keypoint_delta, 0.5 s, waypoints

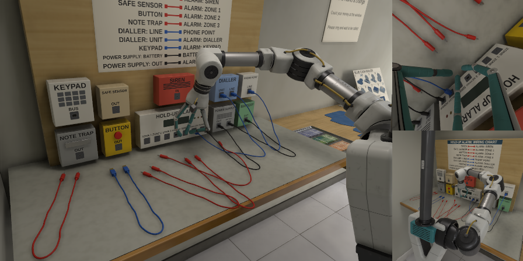R -23 420 961, -25 94 22, -71 -34 62, 24, tips 0 -19 167, 16 9 199, -15 9 200. Base. Camera 495, 2 39 92, 100 -5 0

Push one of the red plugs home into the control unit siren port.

R447500448497502487477499471t500500500i501500500m500500500 B500500500
